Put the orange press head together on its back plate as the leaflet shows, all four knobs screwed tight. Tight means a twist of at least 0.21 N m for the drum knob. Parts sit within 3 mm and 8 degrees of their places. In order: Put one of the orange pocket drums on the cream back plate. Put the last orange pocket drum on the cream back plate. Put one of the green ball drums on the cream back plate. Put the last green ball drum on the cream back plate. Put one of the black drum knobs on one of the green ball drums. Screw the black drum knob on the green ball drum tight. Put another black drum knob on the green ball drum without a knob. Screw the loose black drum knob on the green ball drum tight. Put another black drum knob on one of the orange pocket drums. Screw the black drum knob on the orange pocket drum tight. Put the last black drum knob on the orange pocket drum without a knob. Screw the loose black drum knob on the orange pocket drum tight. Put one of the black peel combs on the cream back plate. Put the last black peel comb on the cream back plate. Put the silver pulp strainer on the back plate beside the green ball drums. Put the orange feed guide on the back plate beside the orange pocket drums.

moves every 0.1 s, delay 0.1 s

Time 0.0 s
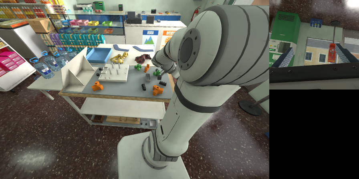C548 R583594354583554488501521598110e531514282

hold
B498500504
B494500515
B488500531
B482499549
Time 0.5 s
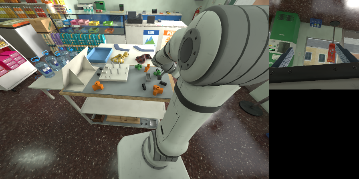C548 R583594354583554488501521598110e531514282

R499500500 B477499567
B473499581
R499500500 B471499595
B469498607
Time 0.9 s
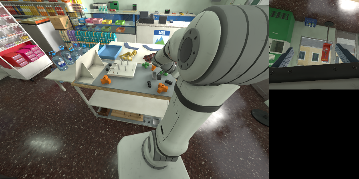C548 R583594354583554488501521598110e531514283

B469498612
R500500500500499500500 B470498612
R500500500 B473498606
B478498599
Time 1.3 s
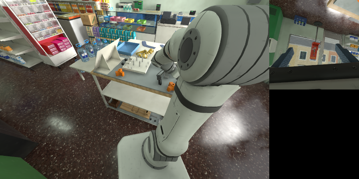C548 R582594354583554488500521598110e531514283

B482497584
B487496565
R503500500 B494496544
R501500501500501500500 B501496530
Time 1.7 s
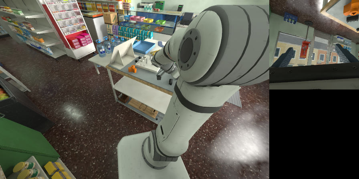C548 R582594354583554489500520598110e531514282

B509495530
B519495541
B529496559
R498501503 B536497579
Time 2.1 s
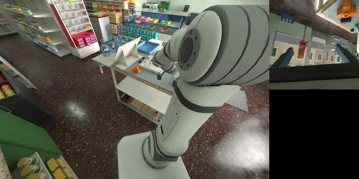C548 R583594354583554488501520598110e531514280

B543499598
B548502612
R498500501500499500500 B550504619
B549505621
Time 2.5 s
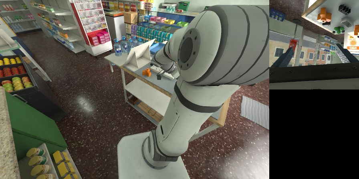C548 R583594354583554488501521598110e532514279

B549509615
B546510600
B535506581
B525508562
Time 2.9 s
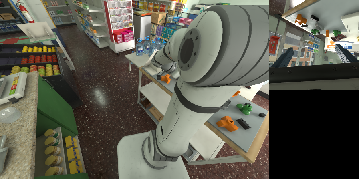C548 R583594354584554488500521598110e533514278

B517513525
R496500502
R504500497500501500500
hold
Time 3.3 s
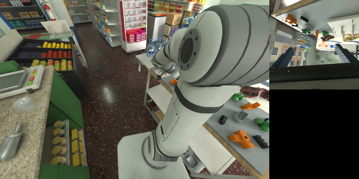C548 R583594354583554488500521598110e531514281

hold
hold
hold
hold
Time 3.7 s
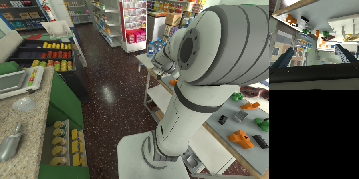C548 R583594354583554488501521598110e531514282

hold
hold
hold
B500500500
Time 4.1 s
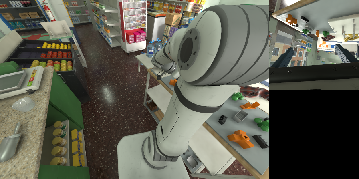C548 R583594354583554488501521598110e531514282

B501500498
B500500491
B501500482
B504499471
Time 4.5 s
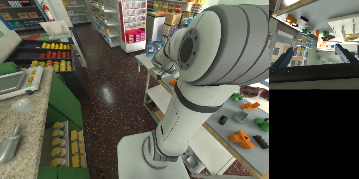C548 R583594354583554488501521598110e531514282

B508499460
R501501501 B510499447
B513499434
B515498424
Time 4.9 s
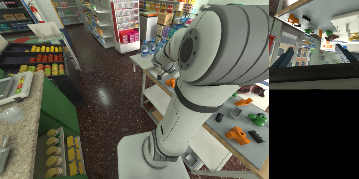C548 R583594354583554488501521598110e531514281

R501500501 B518497414
B519497403
B522496394
R501501501 B523495389
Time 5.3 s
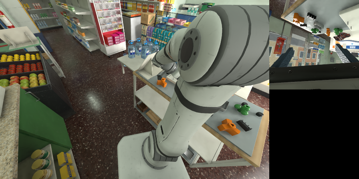C548 R583594354583554488501520598110e531514281

R501501500500501500500 B523495384
B524494381
B525491382
B524491383
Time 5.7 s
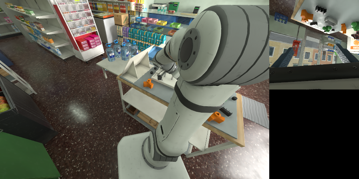C548 R584594354583554487502520598110e531514281

R500500500 B521493385
B527486401
R504503507 B527485414
B522492426
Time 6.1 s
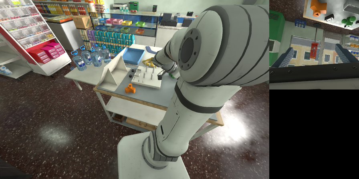C548 R583595353583554487502521598110e529514278

B523488431
R501501503500499500500 B522485435
B517488432
B515487435
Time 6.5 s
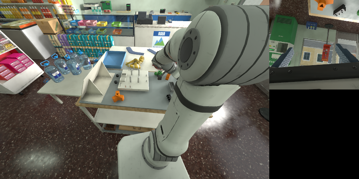C548 R583595353583554487501521598110e529515279

B514482448
B511482451
B507484452
B508480463
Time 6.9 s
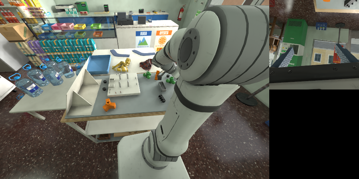C548 R583594354583554487501521598110e531514281

B506479474
R500501502 B503480479
B502479484
B500478489
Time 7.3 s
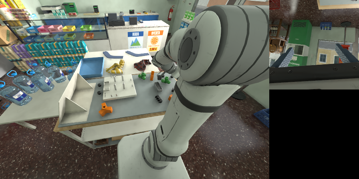C548 R583594354583554488501520598110e531514282

hold
hold
hold
hold
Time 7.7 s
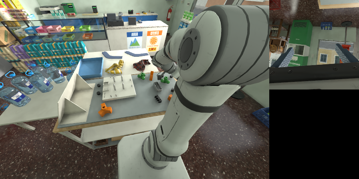C548 R583594354583554488501520598110e531514282

hold
hold
hold
hold
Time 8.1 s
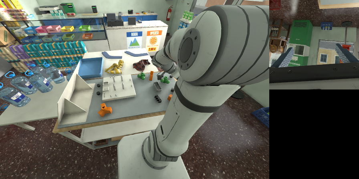C548 R583594354583554488501520598110e531514282

hold
hold
R501502505506505508460 B500500500
R502506510511511517460
R504511510515515523460
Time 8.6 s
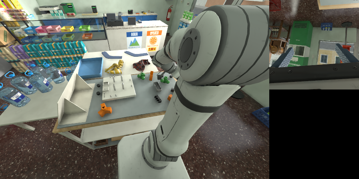C548 R583594355581557487503518598110e531514282

R503516507517517525460
R501518503519520526464
R500521500519521527500
R499523498518522526500
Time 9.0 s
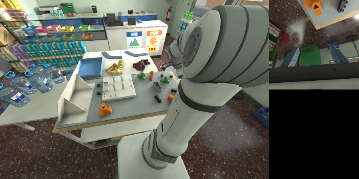C548 R584601358552584488525498597075e533514282

R498524496518523524500
R497525495518524523500
R498525495518525522500
R499526494517527521500
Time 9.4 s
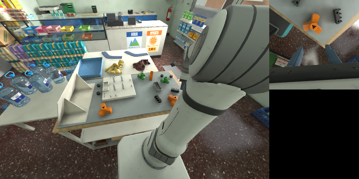C548 R584611356517599502558489581057e536514280

R500527494516528519500
R502530494515529517500
R504533495514528515500
R504532497511522511500
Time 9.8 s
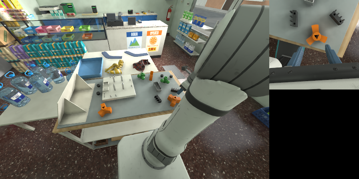C548 R584623354494597524587494548057e539514280

R503528499507515507500
R501516501503508503500
hold
hold
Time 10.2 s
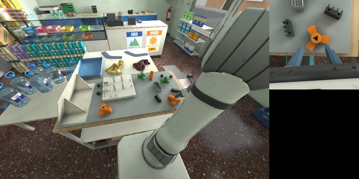C548 R585634353490592537597500525057e544516284

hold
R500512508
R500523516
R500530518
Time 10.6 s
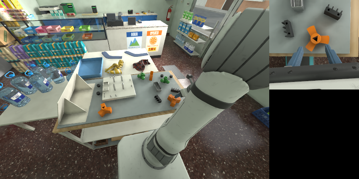C548 R586636354490592537597500525057e545516286

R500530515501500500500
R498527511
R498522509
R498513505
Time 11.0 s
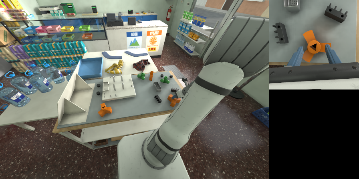C548 R585648361490592537597500525057e554520297

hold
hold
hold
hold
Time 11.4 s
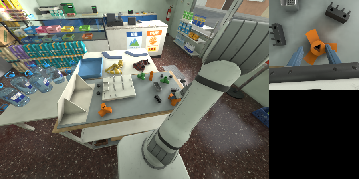C548 R585651362490592538597500525058e556521299

R501489495
R502478491
R503473488
R502477489
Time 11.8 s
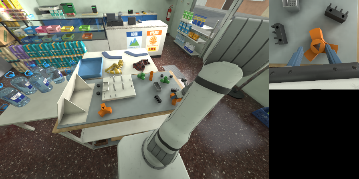C548 R585647360490592538597500525058e553520295

R501486494
hold
hold
hold
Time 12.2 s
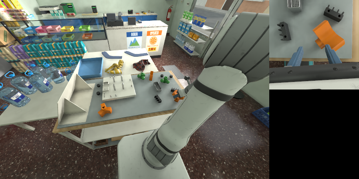C548 R586640357490592538597500525057e549517290

hold
R499485500499504498500
R496471500498508495500
R490469500497512492500
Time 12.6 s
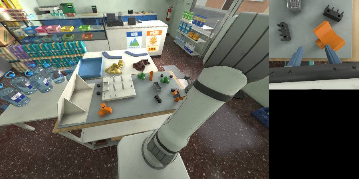C548 R586639357492592537597499523057e547517288

R486478501496515490500
R486486503497516490500
R485491503498516490500
R485496502499516490500
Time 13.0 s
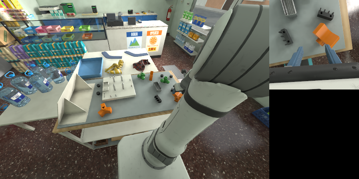C548 R581628358511594533599487504057e536514278

R488501503500515490500
R490506503501515490500
R493510502501515490500
R498514502502515489500
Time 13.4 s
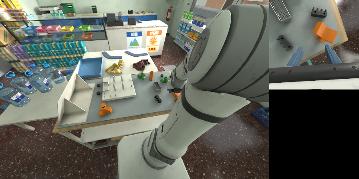C548 R575628359531591528595473482057e533514277

R504518502503516489500
R510521501504517487500
R514522501506517486500
R518523501507516486500
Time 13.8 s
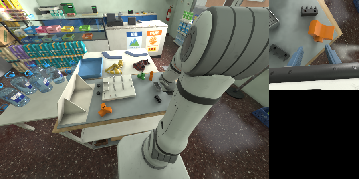C548 R576636360551583521582459461057e534516289

R520523500507514487500
R514516500505509491500
R506507500
R501500499
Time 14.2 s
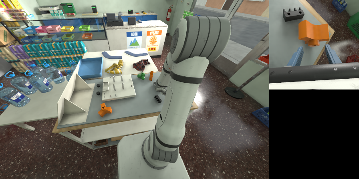C548 R583645360569571516565450443057e536521307

hold
hold
R504506500
R509514501
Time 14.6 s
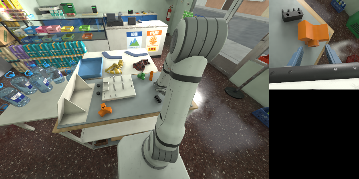C548 R583645360569571516565450442057e536521308

R512518501
R510515501
R509512500
R509511500
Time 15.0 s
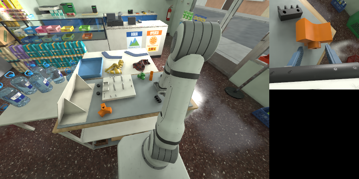C548 R587651360569571516565450442057e539525314

R506508500
hold
hold
hold
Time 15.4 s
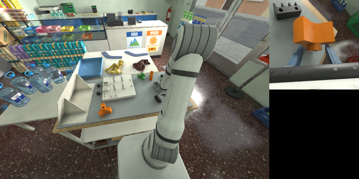C548 R590655360569571516565450442057e542526318

R500500500500499500466
hold
hold
hold
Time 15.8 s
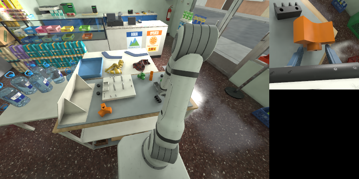C548 R590655360569571517565450443053e542526318

hold
hold
hold
R500492500
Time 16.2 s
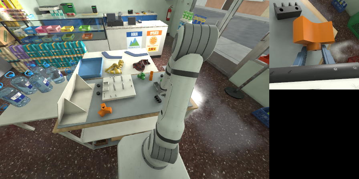C548 R590655360569571517565450443038e542526318

R500482500
R500482499
R500491499
hold
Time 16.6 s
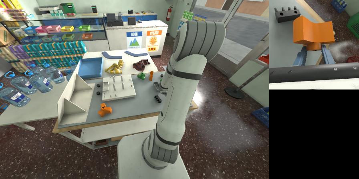C548 R590649360569571517565450443038e540524313

hold
R494482501503502504500
R487466504506505510500
R475458506509507515500
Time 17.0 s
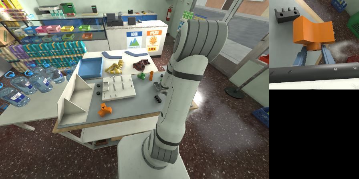C548 R589647360567572517566452442038e539522308

R464461510510509519500
R454467515511511522500
R449472517511513525500
R445478517511515527500
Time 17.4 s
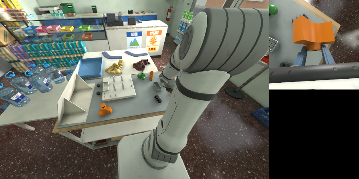C548 R575631364549585520566479428038e534515288

R442481518510516529500
R440484518509517531500
R440486518507518532500
R440488518505518532500
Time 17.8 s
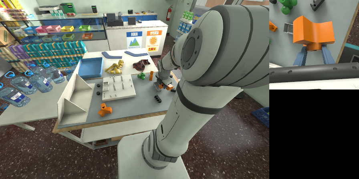C548 R551623372517595525549514414037e532514280

R439489518503518533500
R438491518501518534500
R439491518499518533500
R439492518496517532500
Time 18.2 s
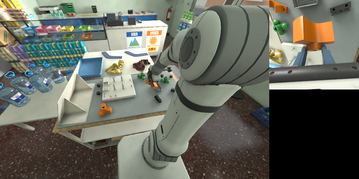C548 R526618379480593530513533407037e531514283

R439493517495516532500
R440495518494514530500
R441497517493512528500
R441499517493510526500
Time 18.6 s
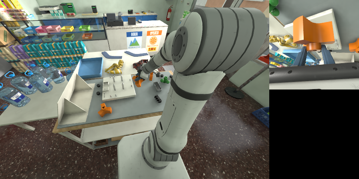C548 R501616387448579533477524406038e531516291

R444502516493509523500
R452507514494507518500
R463511511495504514500
R479508506497502508500
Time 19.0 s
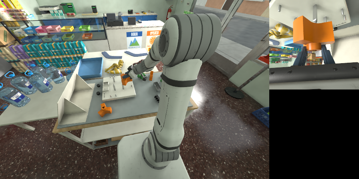C548 R478617393429562534460505408038e527519303

hold
hold
R500500499
hold
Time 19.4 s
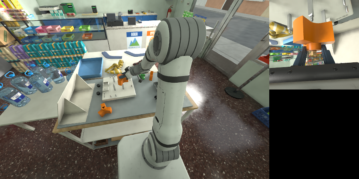C548 R472619395426558534459500409038e525521308

hold
R500501499
R501503499
R501505499
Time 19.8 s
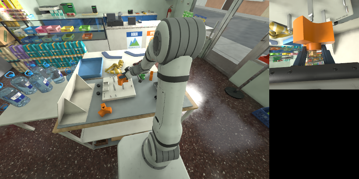C548 R472619395426558534459500409038e525521308

R500506499
R500506499501499500500
R500505499
R501504500
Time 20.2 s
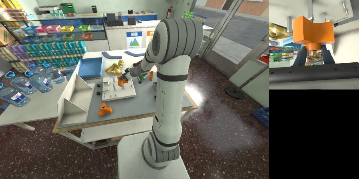C548 R472622395426558534459501409038e525522310

R500505500
R500506500
R500506500
R501505500
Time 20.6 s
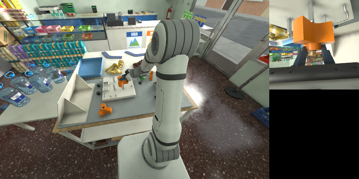C548 R472624395425558533460501409038e525523312

R501504500
R500504499
R500505499
R500506500
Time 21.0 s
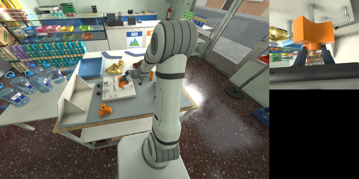C548 R472627395425558534459501409038e525524313

R500505500
R500504500
hold
hold
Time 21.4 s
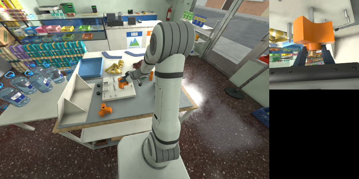C548 R472629395425558534460501409038e524525315

hold
hold
hold
R500498500
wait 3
